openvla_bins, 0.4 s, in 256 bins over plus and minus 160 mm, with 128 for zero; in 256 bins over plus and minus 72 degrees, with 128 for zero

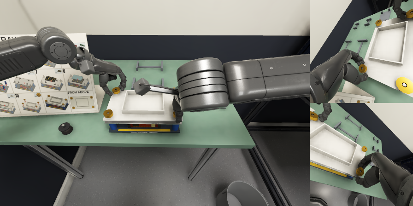R 74 35 412, 0 69 72, 16 -71 68, 33, tips 13 23 124, 24 71 125, 6 71 125, -10 40 62, -21 39 55. L -152 -51 495, 1 69 72, -71 51 -48, 34, tips 16 -23 124, 23 -71 126, 7 -72 125, -10 -40 62, -21 -39 57. Base. Head 1 35. Camera 421, 0 -69 -72

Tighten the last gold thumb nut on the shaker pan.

129 128 128 128 85 82 88 128 128 128 128 128 128 128 128 128 128 128 130 128 128 129 130 128 128 127 83 82 87 128 128 128 128 128 128 128 128 128 128 128 129 128 128 130 128 128 128 128 128
